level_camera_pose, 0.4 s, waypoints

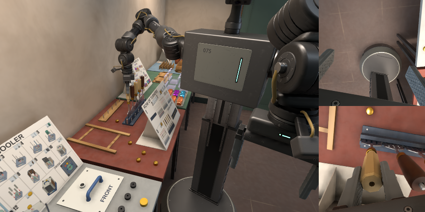R -187 501 1134, 0 100 0, -12 0 99, 27. L 215 282 260, 0 100 0, -83 0 56, 110. Camera 747, 2 47 88, 100 -3 0
R453625534500600500488500599027 L554570315500600500417500556110

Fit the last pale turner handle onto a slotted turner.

R453629533500600500488500599000
